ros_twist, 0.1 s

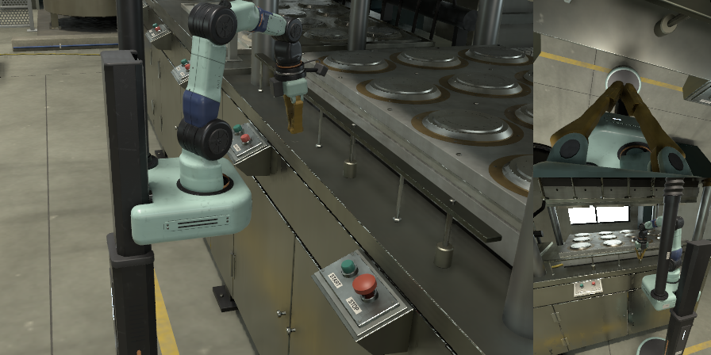R 292 106 1051, 15 2 -99, 0 -100 -2, 0. Camera -204 -1202 1537, 29 87 -40, 95 -30 3

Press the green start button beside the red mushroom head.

twist: {linear: {x: -0.011, y: -0.247, z: -0.007}, angular: {x: 0.03, y: -0.09, z: 0.01}}
gripper: {position: 0.000}
